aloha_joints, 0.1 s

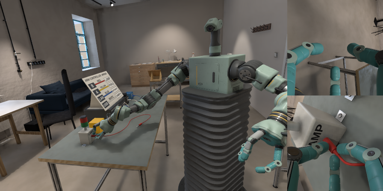R joints 51 17 -39 59 21 -94 -81, 725 -350 49, 52 -56 -65, -44 48 -76, 15, tips 0 -20 146, 12 5 144, -12 6 144. L joints -11 62 23 129 79 -75 -142, 465 422 188, 78 -14 -62, 61 -10 79, 46, tips 0 31 147, 26 -15 146, -27 -15 146. Torso joints 421. Base. Camera 949 618 546, -51 -82 -27, -83 55 -9
[-0.201, 1.077, 0.396, 2.249, 1.386, -1.314, -2.477, 0.32, 0.000, 0.031, 0.147, 0.026, -0.015, 0.146, -0.027, -0.015, 0.146, 0.898, 0.295, -0.672, 1.038, 0.369, -1.640, -1.416, 0.10, 0.000, -0.020, 0.146, 0.012, 0.005, 0.144, -0.012, 0.006, 0.144, 0.421, 0.000, 0.000, 0.000]

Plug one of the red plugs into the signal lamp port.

[-0.199, 1.077, 0.394, 2.249, 1.385, -1.314, -2.475, 0.32, 0.000, 0.031, 0.147, 0.026, -0.015, 0.146, -0.027, -0.015, 0.146, 0.906, 0.294, -0.677, 1.019, 0.367, -1.623, -1.422, 0.25, 0.000, -0.022, 0.146, 0.023, 0.015, 0.148, -0.023, 0.015, 0.147, 0.421, 0.000, 0.000, 0.000]
